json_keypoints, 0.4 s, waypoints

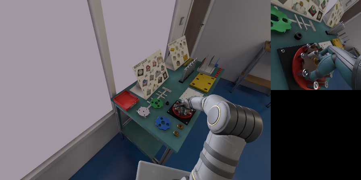R 558 -62 838, -4 -4 -100, 99 -12 -4, 59, tips 12 1 104, 18 35 54, 2 109 101. Base. Camera 21 176 1481, 72 15 -68, 20 -98 0
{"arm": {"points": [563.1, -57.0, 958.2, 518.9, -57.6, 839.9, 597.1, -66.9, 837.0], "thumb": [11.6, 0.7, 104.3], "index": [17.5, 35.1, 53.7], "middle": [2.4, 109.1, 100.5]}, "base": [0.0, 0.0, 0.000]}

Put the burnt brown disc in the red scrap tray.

{"arm": {"points": [562.0, -57.2, 986.2, 525.6, -58.7, 867.6, 588.7, -66.3, 865.3], "thumb": [11.1, 17.7, 104.2], "index": [17.5, 35.2, 53.6], "middle": [2.8, 98.7, 104.9]}}
